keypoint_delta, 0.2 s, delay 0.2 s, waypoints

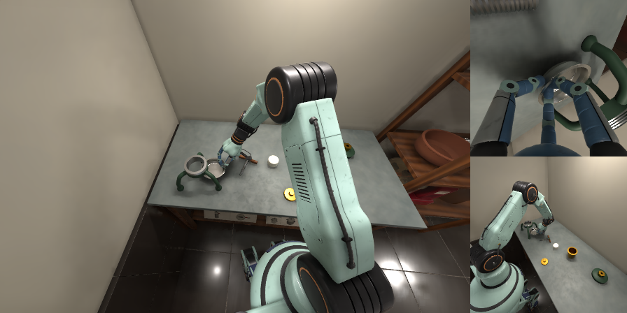R -62 659 418, -46 85 -26, -73 -53 -43, 3, tips 0 -15 146, 6 3 146, -6 3 146. Base. Camera 700, 0 82 57, 100 0 0

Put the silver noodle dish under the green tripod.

R492503495496497498502502502t500505498i494497497m507497497 B500500500
